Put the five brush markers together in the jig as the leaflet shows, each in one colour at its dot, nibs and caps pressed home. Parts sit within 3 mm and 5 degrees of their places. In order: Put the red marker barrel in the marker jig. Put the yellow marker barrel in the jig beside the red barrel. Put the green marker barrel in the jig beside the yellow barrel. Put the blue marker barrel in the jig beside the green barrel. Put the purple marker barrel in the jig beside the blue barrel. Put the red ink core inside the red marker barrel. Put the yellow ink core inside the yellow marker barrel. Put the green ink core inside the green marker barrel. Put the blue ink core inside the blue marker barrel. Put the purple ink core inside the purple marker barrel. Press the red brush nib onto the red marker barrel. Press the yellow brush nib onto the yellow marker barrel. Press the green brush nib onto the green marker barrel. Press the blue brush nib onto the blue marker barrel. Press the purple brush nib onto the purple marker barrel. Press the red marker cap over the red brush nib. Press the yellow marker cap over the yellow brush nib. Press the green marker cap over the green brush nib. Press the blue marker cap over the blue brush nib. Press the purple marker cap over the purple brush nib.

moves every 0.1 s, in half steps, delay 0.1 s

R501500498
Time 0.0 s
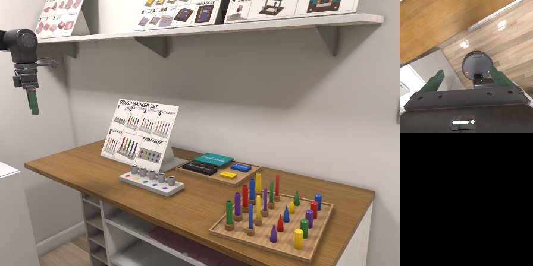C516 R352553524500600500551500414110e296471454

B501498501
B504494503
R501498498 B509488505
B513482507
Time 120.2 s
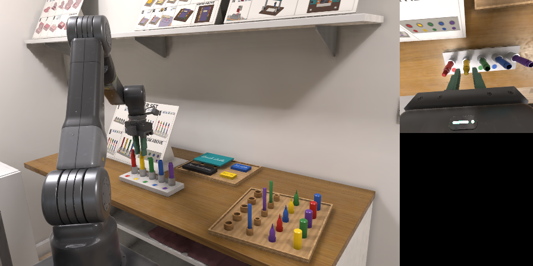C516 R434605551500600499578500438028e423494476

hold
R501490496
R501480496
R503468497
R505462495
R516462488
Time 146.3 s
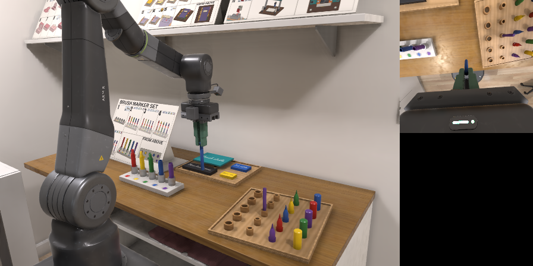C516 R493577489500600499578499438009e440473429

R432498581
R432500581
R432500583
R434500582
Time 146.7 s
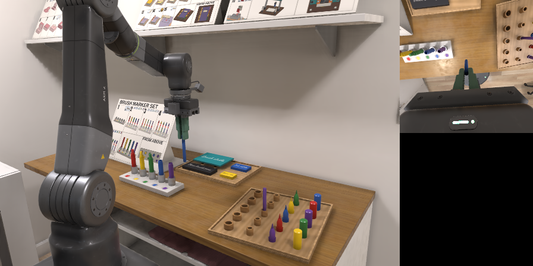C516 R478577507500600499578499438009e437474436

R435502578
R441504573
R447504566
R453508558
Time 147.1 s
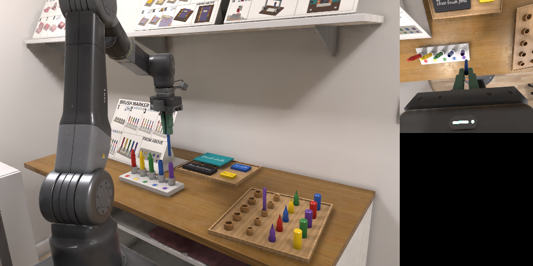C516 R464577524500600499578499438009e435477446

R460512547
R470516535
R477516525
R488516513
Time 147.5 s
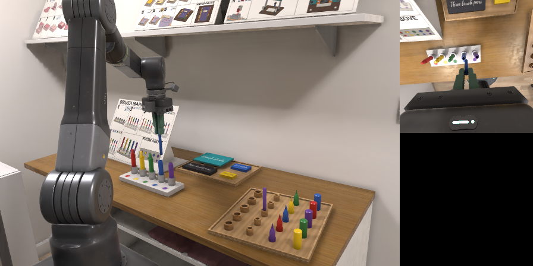C516 R456580534500600499579499438009e432480455

R495514505
R498510499
hold
R501498496
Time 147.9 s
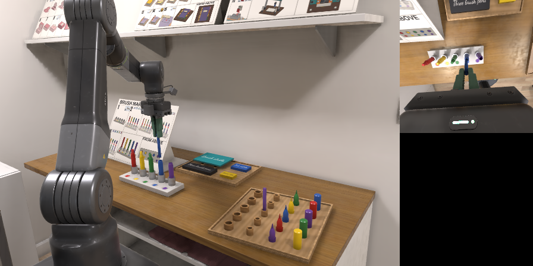C516 R455583536500600499578500438009e432482457

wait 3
R501498496
hold
R501498496
R501498496
hold
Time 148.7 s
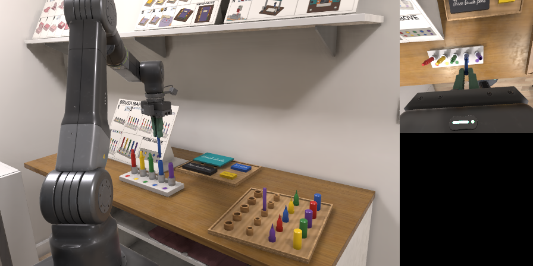C516 R455583536500600499579500438009e432482457

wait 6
R501500498
R501504498
R498506499
R498508499
R501506498
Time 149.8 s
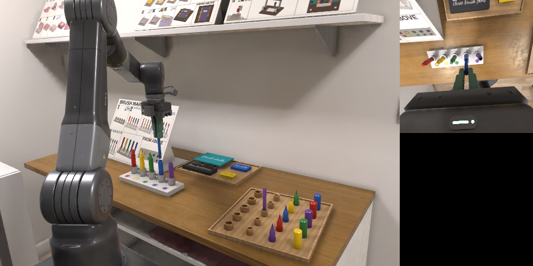C516 R455584536500600499578500438009e432482458

R501504498
hold
R499502498
R501502498
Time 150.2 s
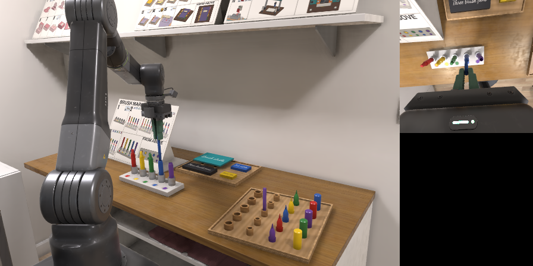C516 R455585536500600499579500438009e432482458

R501502498
R501502498
R499502496
R499502496
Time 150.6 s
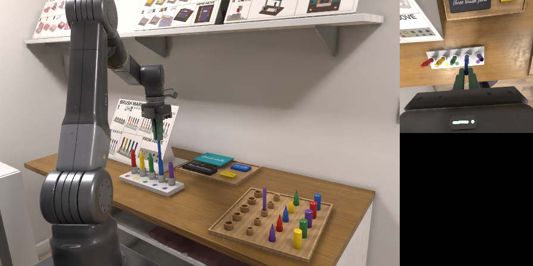C516 R455586536500600499579500438009e432482459

R501504498
R501506498
R501508498
R501510498
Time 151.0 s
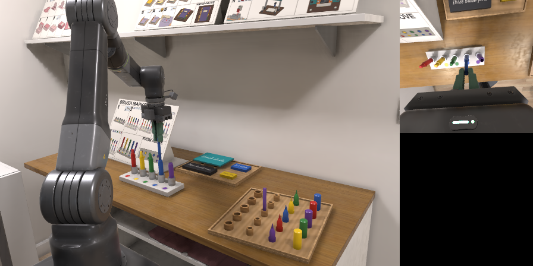C516 R455587536500600499579500438009e432483459

R501510498
R501508496
R501508496
R501508498
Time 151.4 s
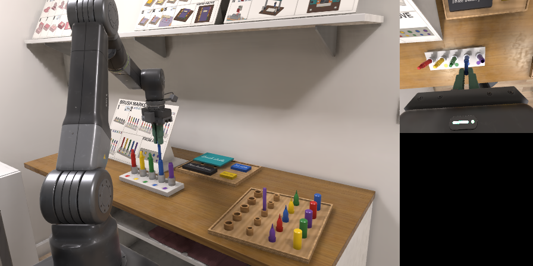C516 R455590536500600499579500438009e432483461

R499510498
R499510498
R501508498
R501508498
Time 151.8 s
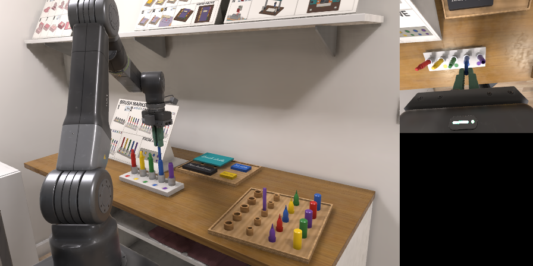C516 R455592536500600499579500438009e432484462

R499510496
R499512496
R501512498
R501510498
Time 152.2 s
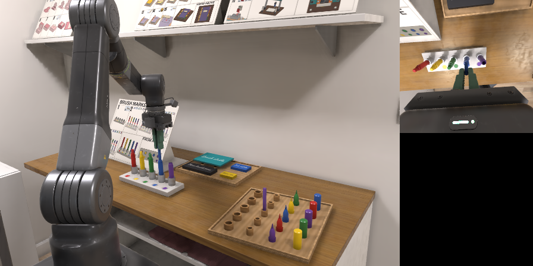C516 R455595536500600499579500438009e432485463

R501510498
R501510498
R501508498
R501508498
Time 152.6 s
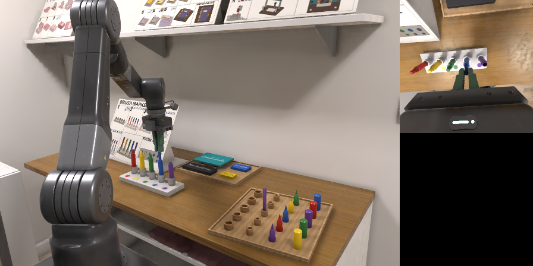C516 R455598536500600499579499438009e432486464

R501510498
R501512498
R501510498
R499510496
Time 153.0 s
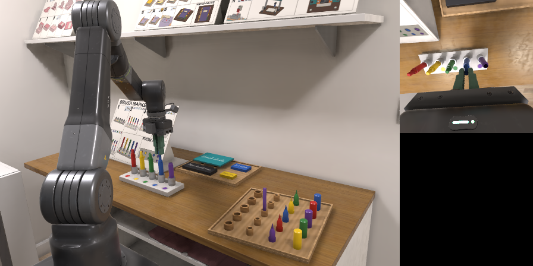C516 R455600536500600499579499438009e432486466

R499510496
R499510498
R501508498
R501506498
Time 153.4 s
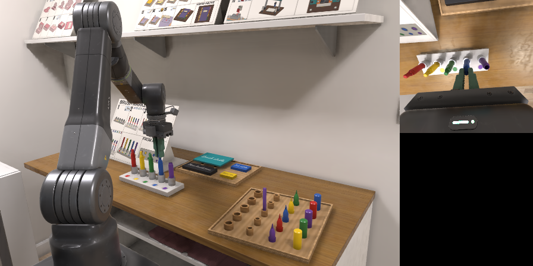C516 R455603536500600499578500438009e432487467

R501504498
R499504496
R499504496
hold
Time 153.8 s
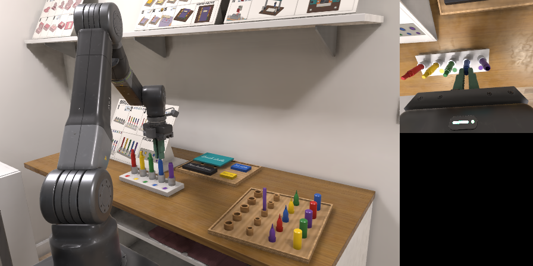C516 R455604536500600499579500438009e433488468

R499500498
R499500498
R499502498
R501502498
R501498498
hold
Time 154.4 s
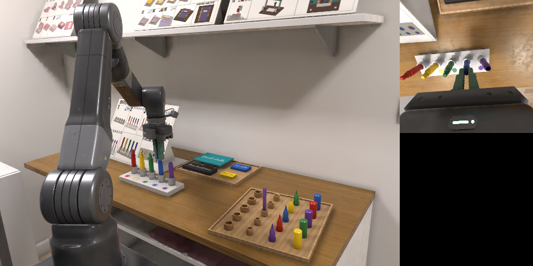C516 R455605536500600499579499438009e432488468

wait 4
R501498498500500500519
hold
hold
R499498496502500501500
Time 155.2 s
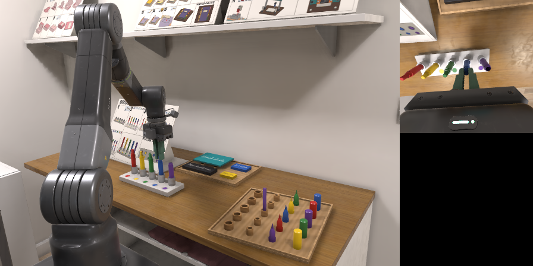C516 R455605536500600499579499438020e433488468

hold
hold
R501490498
R501480498
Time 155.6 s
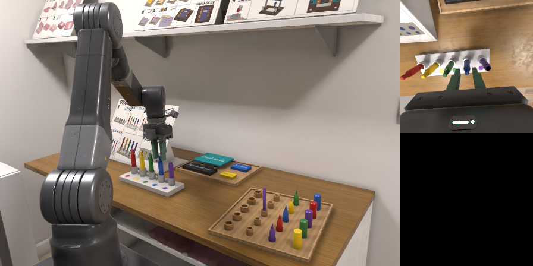C516 R455605536500600500579500438028e433488468

R501472496
R506466493
R516464486
R529466477
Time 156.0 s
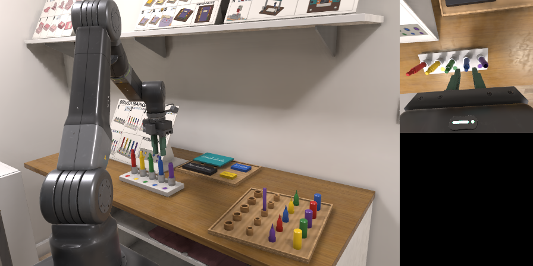C516 R455599536500600500579500438028e433486465

R542468466
R555472459
R567478450
R576486440
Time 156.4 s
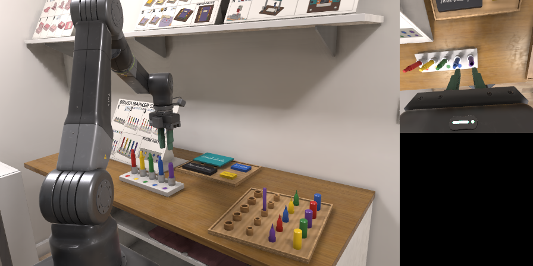C516 R464592529500600500579500438028e436482458

R582494435
R584498434
R585500432
R582500433
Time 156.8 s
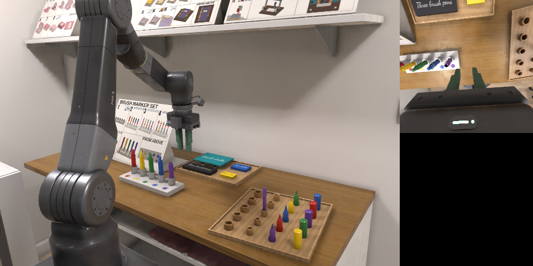C516 R482591516499600500579501438028e442480451

R581500437
R583500438
R584500434
R587498430
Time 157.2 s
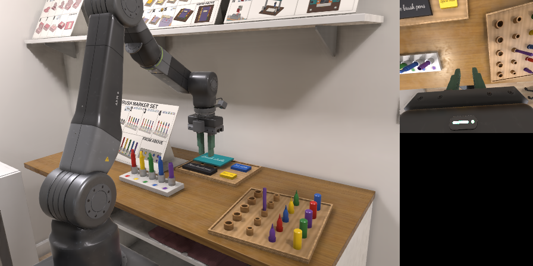C516 R500591502499600500579501438028e450479446

R587498430
R587502432
R584506436
R579510439
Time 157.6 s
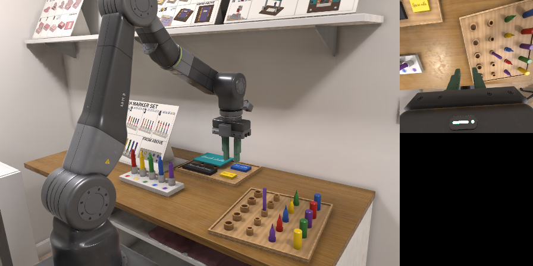C516 R520591487499600500579501438028e458480443

R568514448
R555522457
R542526468
R530530475
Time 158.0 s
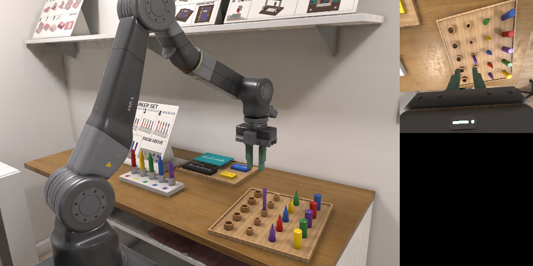C516 R536595476499600500579501438028e468483441

R516534486
R506540491
R501542496
R497542497
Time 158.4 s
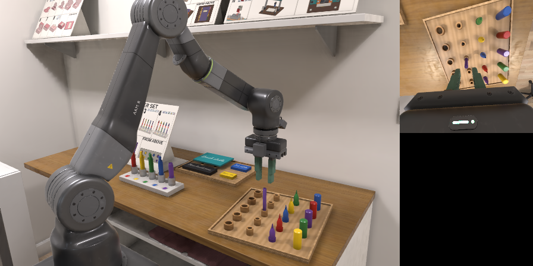C516 R541603472500600500579500438028e474487443

R496532499
R500522500
R500510500
hold
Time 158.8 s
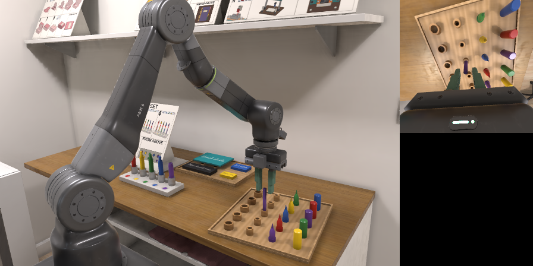C516 R541611472500600500579500438028e478489446

hold
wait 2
R498498501
R495498503
hold
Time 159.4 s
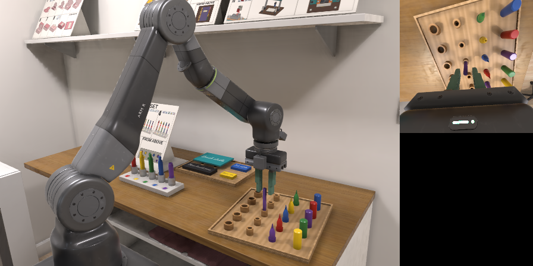C516 R541611472500600500579500438028e478490446

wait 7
R498498499500500500495
hold
hold
hold
hold
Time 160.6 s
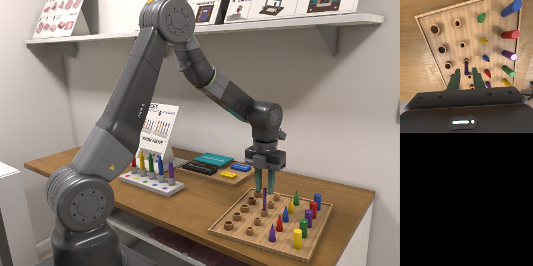C516 R540611472500600500579500438024e477489446

R498500499500500500495
hold
R498498499500500500495
hold
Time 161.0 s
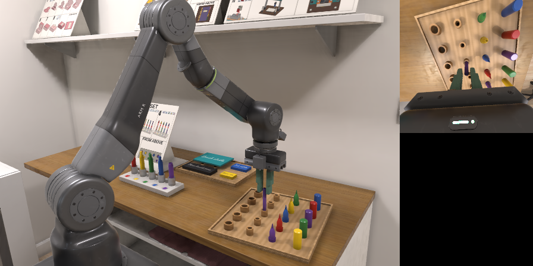C516 R540611472500600500579500438013e478490446

R498498499501500498496
hold
R499498498500500500497
hold
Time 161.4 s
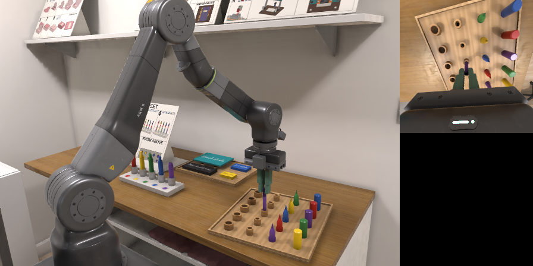C516 R540611472500600500579500438009e477489446

R498500499
hold
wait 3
R498490499
R500480500
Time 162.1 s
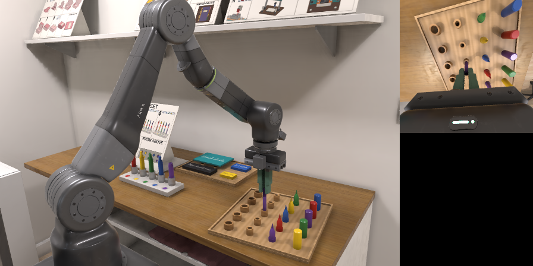C516 R540611472500600500578500438009e477490446

R500466500
R498456501
R491444504
R483434510
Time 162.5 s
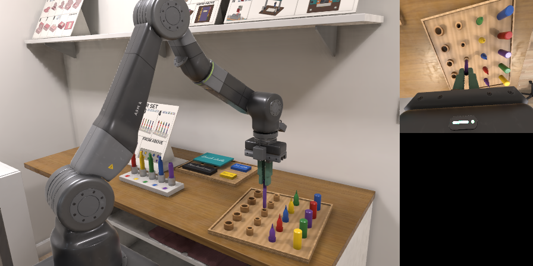C516 R540603473500600500578500438009e475487444

R473432515
R467436522
R457442530
R449448536
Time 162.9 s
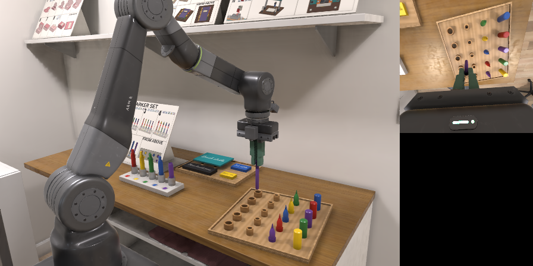C516 R534589477500600500578500438009e466482440

R436454545
R426462552
R418472559
R414480564
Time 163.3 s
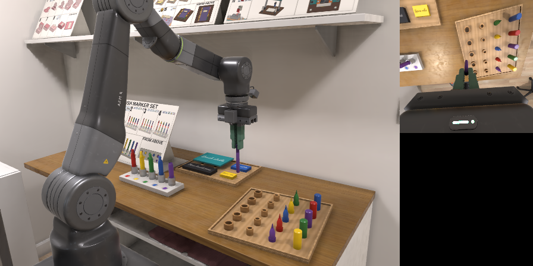C516 R520580488500600500578500438009e455478439

R412488565
R412492563
R413496561
R415500562
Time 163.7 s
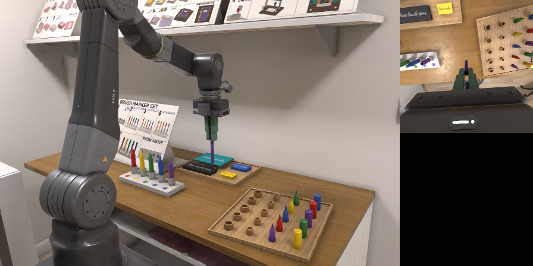C516 R501577502500600499578499438009e447476440

R415502562
R413500559
R416500556
R424502552
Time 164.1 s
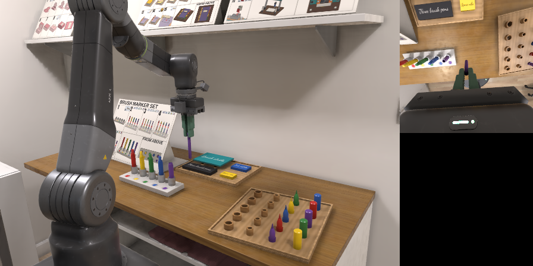C516 R482577516500600499578499438009e441477444

R436506545
R446510537
R460514526
R470516519
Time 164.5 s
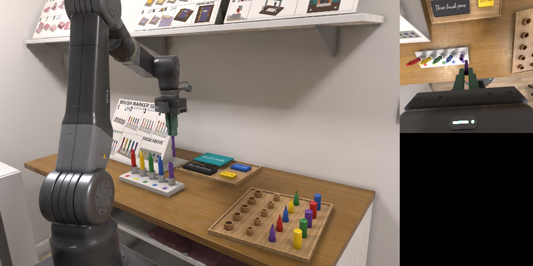C516 R468579525500600499578499438009e436478449

R483518510
R493518502
R499510498
R501502498
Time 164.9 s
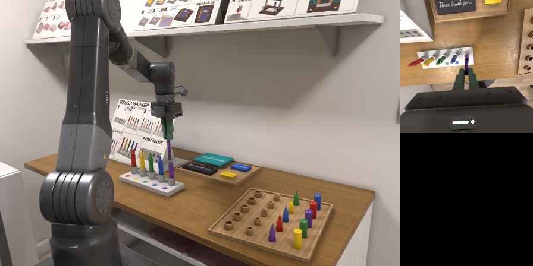C516 R465583528500600500578500438009e435480452

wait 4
R501500496
R502500494
hold
hold
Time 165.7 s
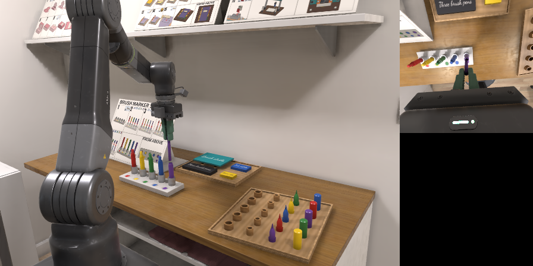C516 R465584527500600500578500438009e435480453

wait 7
R501500498
R500504500
R500504500
R499504498
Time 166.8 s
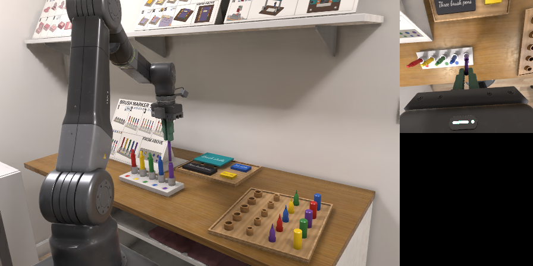C516 R465584528500600500578500438009e436480453

R499502498
R501502498
R501502498
R501502498
